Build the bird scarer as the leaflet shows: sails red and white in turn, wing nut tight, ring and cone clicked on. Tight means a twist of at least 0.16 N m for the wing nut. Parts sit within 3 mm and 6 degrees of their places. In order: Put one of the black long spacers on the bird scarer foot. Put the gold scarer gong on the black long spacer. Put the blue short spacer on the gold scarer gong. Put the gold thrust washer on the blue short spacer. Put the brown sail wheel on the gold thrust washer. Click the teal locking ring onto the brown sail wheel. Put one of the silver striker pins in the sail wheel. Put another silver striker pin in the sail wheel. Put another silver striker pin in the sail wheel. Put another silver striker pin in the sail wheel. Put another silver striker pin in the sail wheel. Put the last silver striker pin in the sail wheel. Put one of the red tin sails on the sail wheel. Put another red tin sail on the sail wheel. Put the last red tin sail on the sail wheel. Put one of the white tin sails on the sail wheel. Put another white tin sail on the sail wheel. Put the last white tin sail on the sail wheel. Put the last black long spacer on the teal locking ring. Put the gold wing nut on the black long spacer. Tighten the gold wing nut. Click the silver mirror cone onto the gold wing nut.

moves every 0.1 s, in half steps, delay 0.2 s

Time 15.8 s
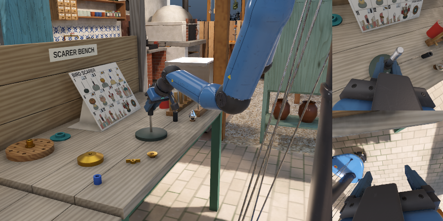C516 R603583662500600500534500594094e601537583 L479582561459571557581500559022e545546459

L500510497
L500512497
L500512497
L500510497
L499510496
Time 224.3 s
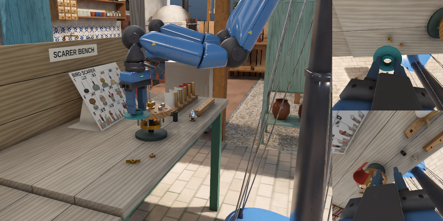C516 R489557604500600500583500556034e568514605 L474563486500600500560500580040e552518496

R539518580500488500500
R537518581502486499500
R535516583502486499500
R535512583500488500500
R538508583500488500500
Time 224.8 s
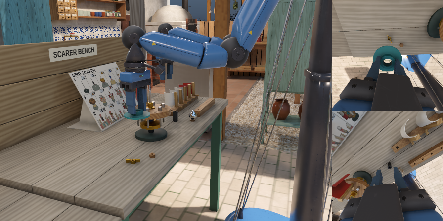C516 R499562627500600500574500567034e577519613 L474563486500600500560500580040e552518496

R541510584502488499500
R541512584502488499500
R538510583500486500500
R537510581500486500500
R537512581502488499500
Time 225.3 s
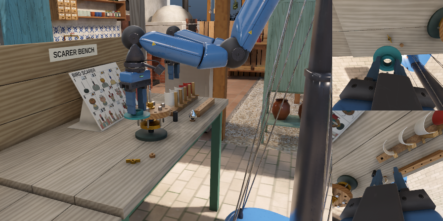C516 R510564650500600499565501576034e582520620 L474563486500600500560500580040e552518496

R536512584502488499500
R538512586501486502500
R537510589501486502500
R538510586502488499500
R538510583502488499500
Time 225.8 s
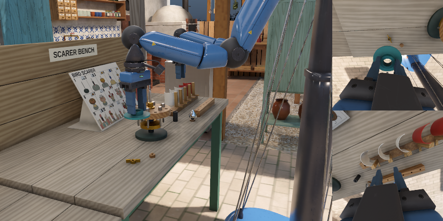C516 R519568674499600499555501583034e584519628 L474563486500600500560500580040e552518496

R539512580502488499500
R539514580502486499500
R539516580500486500500
R539516580500486500500
R529524560503490501500
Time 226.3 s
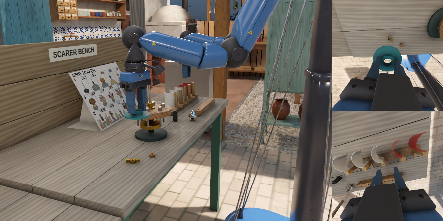C516 R530572698500600499544500590034e584515639 L474563486500600500560500580040e552518496

R517534535
R508532512
R504520502
R502512499
R500506500
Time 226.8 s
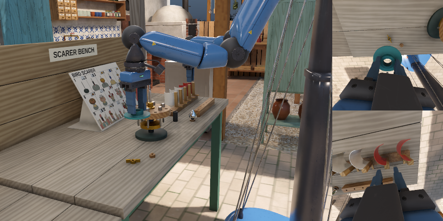C516 R534580707500600500540500592034e584513644 L474563486500600500560500580040e552518496

R500502500
hold
hold
R501504497
R502508496
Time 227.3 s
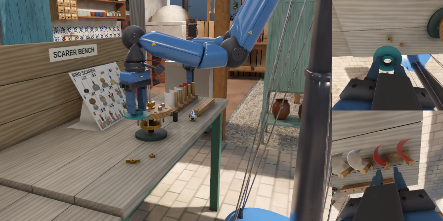C516 R534580707500600500540500592034e584513644 L474563486500600500560500580040e552518496

R503510498
R504514499
R503518498
R501522497500498500500
R501526497
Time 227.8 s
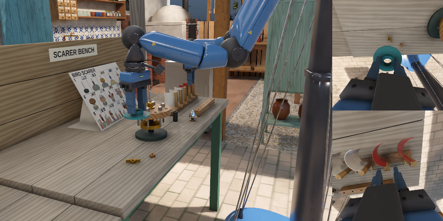C516 R535584706500600501540499592034e584513644 L474563486500600500560500580040e552518496

R502524499
R502520499
R501514502
R501508502
R500506500
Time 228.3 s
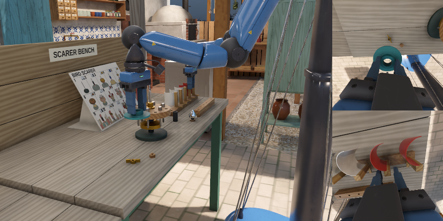C516 R535590706500600500539500592034e583513645 L474563486500600500560500580040e552518496

R500504500
hold
hold
R500500500498500501474
hold
hold
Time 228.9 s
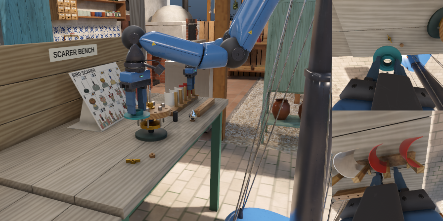C516 R535591706500600500539500592034e583512645 L474563486500600500560500580040e552518496

hold
hold
hold
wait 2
R502496499
R502490499
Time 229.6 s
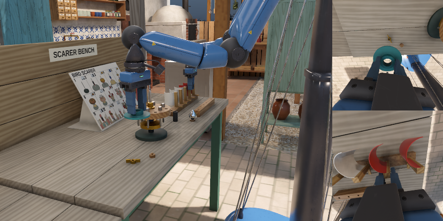C516 R535591706500600500539500592019e583512645 L474563486500600500560500580040e552518496

R502478499
R500466500
R501448497
R502432492
R507420475
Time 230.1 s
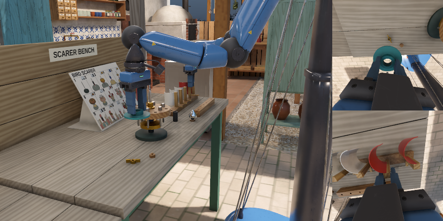C516 R535583706500600500539500592019e584514644 L474563486500600500560500580040e552518496

R512414458
R508424441
R501438431499496498500
R487464421499484498500
R475486415499472498500
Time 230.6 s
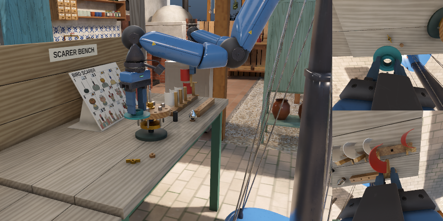C516 R537563693500600500538500593019e589519634 L474563486500600500560500580040e552518496

R470498407500468500500
R466502402498468501500
R463500401497468499500
R462498402500468500500
R460498404500468500500
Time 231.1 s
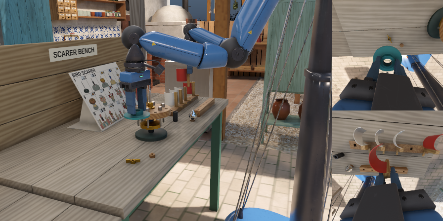C516 R529561667500600500510500600019e592523622 L474563486500600500560500580040e552518496

R460500406498468501500
R459500409498468501500
R459498412498468501500
R461496412498468501500
R463498411498470501500
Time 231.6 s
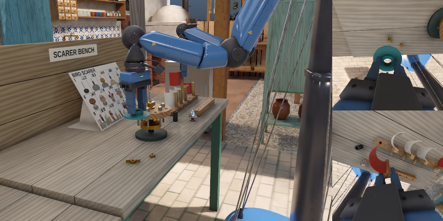C516 R518561641500600501479499598019e591523615 L474563486500600500560500580040e552518496

R463496409500470500500
R464496406500468500500
R463498404497468499500
R461500405497468499500
R463496409498470501500
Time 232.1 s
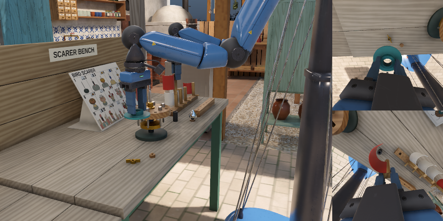C516 R508560615500600501450500587019e585522609 L474563486500600500560500580040e552518496

R467492411498472501500
R477486407500476500500
R484482399500480500500
R485480398498480501500
R485478401498482501500
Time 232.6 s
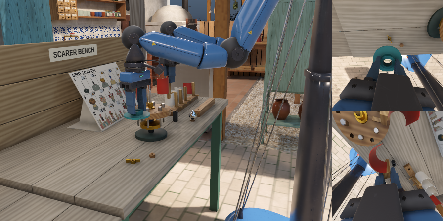C516 R501558588500600501430500572019e577519600 L474563486500600500560500580040e552518496

R481478402498486501500
R475482401498490501500
R468488405497494499500
R463494409496498501500
R457498413
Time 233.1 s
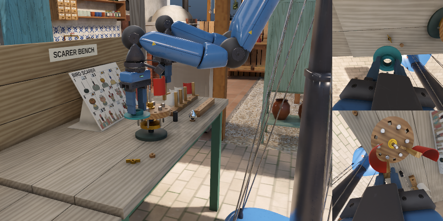C516 R495553561500600500422500562019e567512589 L474563486500600500560500580040e552518496

R450500425497502502500
R431498463
R415500503
R422512520
R444526521
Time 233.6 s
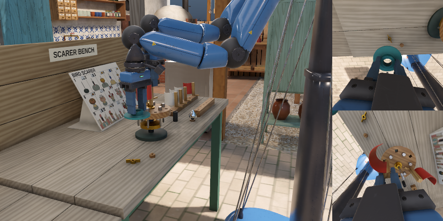C516 R478553546500600498422501563019e551496579 L474563486500600500560500580040e552518496

R471526515
R492520506
R501514502
R500506500
R500504500
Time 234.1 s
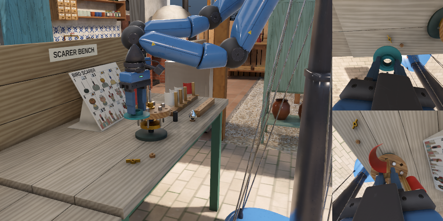C516 R471559548499600498422501563019e544488579 L474563486500600500560500580040e552518496

hold
hold
hold
hold
hold
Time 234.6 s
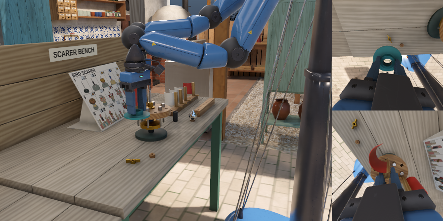C516 R470560548499600498422501563019e544488579 L473563486500600500560500580040e552518496

R502500499
R501502497
R501504497
R501508497
R501508497
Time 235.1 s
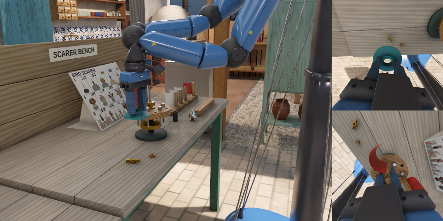C516 R471560548499600498422501563019e544487578 L474563486500600500560500580040e552518496

R500508500
R501510502
R500510500
R501510497
R502510499
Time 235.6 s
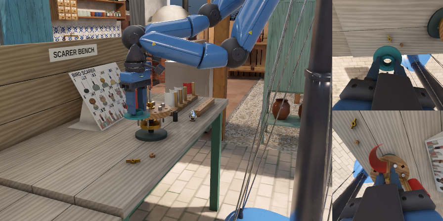C516 R471563547499600498422501563019e543486578 L474563486500600500560500580040e552518496

R500508500
R500506500
R500504500
R500504500
R500504500
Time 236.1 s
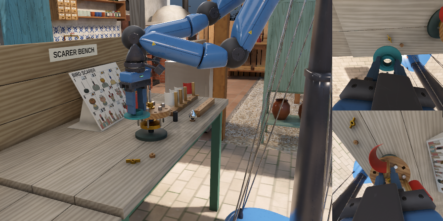C516 R471566547499600498422501563019e542484577 L474563486500600500560500580040e552518496

R499504498
R499504498
hold
hold
R501504502500500500515
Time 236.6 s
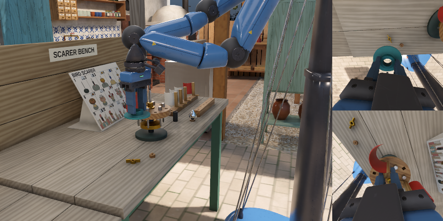C516 R470566547499600498422501563019e541482577 L474563486500600500560500580040e552518496

hold
hold
hold
R502496499
R502484499
R501468502
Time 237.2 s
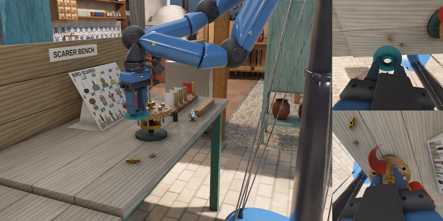C516 R470567547499600498422501563034e541483577 L473563486500600500560500580040e552518496

R502448503
R503438508500502500500
R511446534502510499500
R521464566502518499500
R526482587502524499500
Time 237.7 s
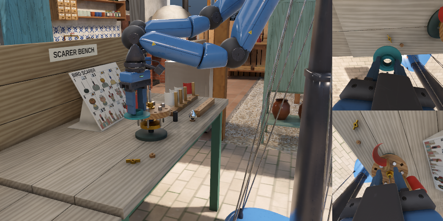C516 R471555549499600498423500564034e547492580 L474563486500600500560500580040e552518496

R529496594503528498500
R533502597502528496500
R537504596501524497500
R540508594502520499500
R543514594502518499500
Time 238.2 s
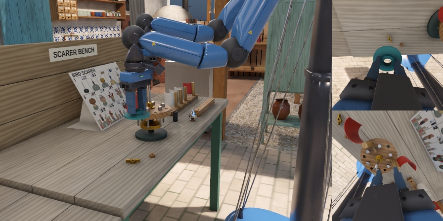C516 R478551573500600499441500580034e557505594 L474563486500600500560500580040e552518496

R542514592500518500500
R543512590500518500500
R541512591502518499500
R542514592502520499500
R539512592500518500500
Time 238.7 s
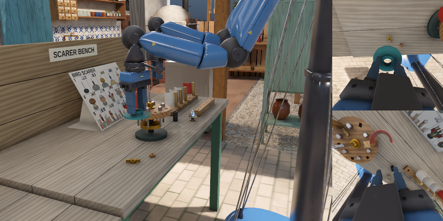C516 R489555599500600500456500590034e568515605 L474563486500600500560500580040e552518496

R538510590500518500500
R540510586502518499500
R544512584502518499500
R546512587502518499500
R548514591502518499500
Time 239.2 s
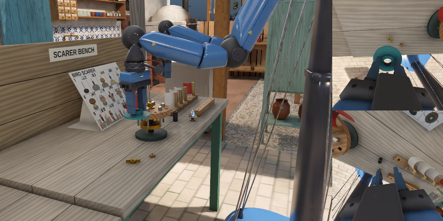C516 R500558624500600500473500596034e578519613 L474563486500600500560500580040e552518496

R545514593500518500500
R540516594500518500500
R536514594502520499500
R535510593502518499500
R538508590500518500500
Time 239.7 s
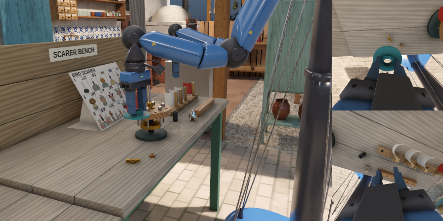C516 R512562650500600499490501600034e584521620 L474563486500600500560500580040e552518496

R543510590500518500500
R545510593503518501500
R547510592503518501500
R543512590502518499500
R539516588502518499500
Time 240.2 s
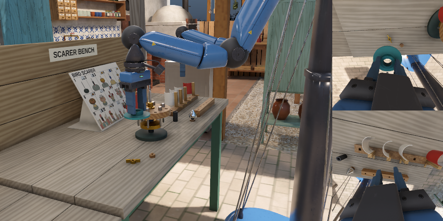C516 R523565676500600500508500600034e586519629 L474563486500600500560500580040e552518496

R538518586500518500500
R540516586500520500500
R540516589502520499500
R540516589503518501500
R539514588501518502500
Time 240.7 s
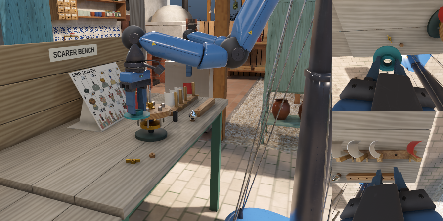C516 R534570701500600499526501597034e585515642 L474563486500600500560500580040e552518496

R537514581500518500500
R528522561502512499500
R517532535503506501500
R506528513
R499518503
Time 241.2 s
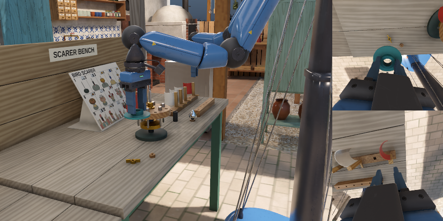C516 R543576722500600499540501592034e584507655 L474563487500600500560500580040e552518496

R497510499
R499506498
hold
hold
hold
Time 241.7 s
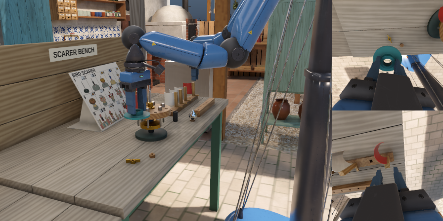C516 R543580723500600500540500592034e584507655 L474563486500600500560500580040e552518496

R501504502
R501508502
R499512503
R499516503
R498520501500498500500
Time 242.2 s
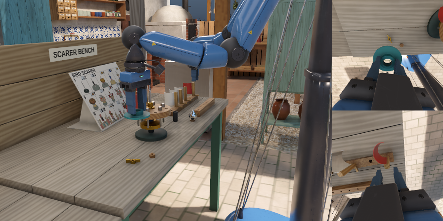C516 R543581723500600500540500592034e583506656 L474563486500600500560500580040e552518496

R498524501
R499524498
R499520498
R499518498
R502514499
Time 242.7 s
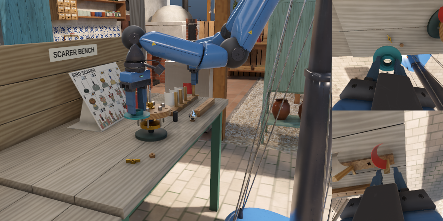C516 R542588723500600500539500592034e582503659 L474563486500600500560500580040e552518496

R502508499
R500504500
R500504500
hold
R501500502
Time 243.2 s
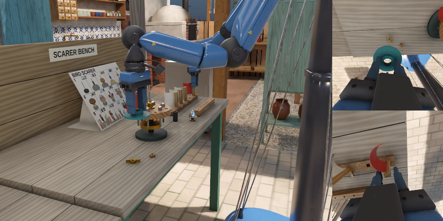C516 R542591723500600500539500592034e581502660 L474563486500600500560500580040e552518496

R501500502500500500474
hold
hold
hold
hold
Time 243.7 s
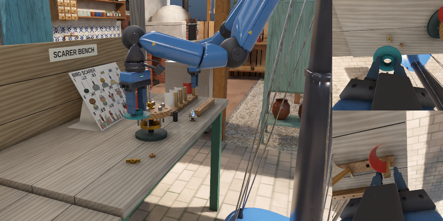C516 R542591723500600500539500592029e581502660 L474563486500600500560500580040e552518496

hold
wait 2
R502496499
R500490500
R500480500
R500466500
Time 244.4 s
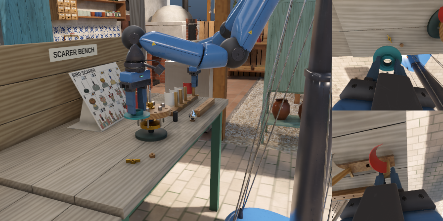C516 R543591723500600500539500592019e582503659 L474563486500600500560500580040e552518496

R501450497
R501438494500498500500
R500444486499486498500
R497456475499474498500
R497464468500466500500
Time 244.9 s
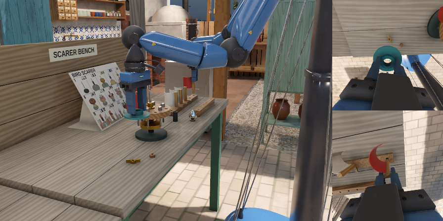C516 R543578723500600501537500593019e584508654 L474563486500600500560500580040e552518496

R498466465500464500500
R499468464499462498500
R499468464499462498500
R501468463498464501500
R500470461498464501500
